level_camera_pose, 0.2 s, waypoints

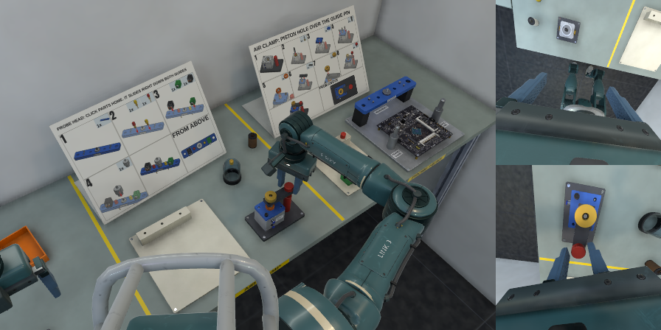R 107 893 702, 0 100 0, -84 0 54, 35. L -359 658 271, 0 100 0, 82 0 57, 110. Base. Camera 1860, 0 76 65, 100 0 0
R527723425500600500416500554035 L410665318500600500582500557110 B500500500

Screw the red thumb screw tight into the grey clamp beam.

R527723425500600500400500508035 B499500500
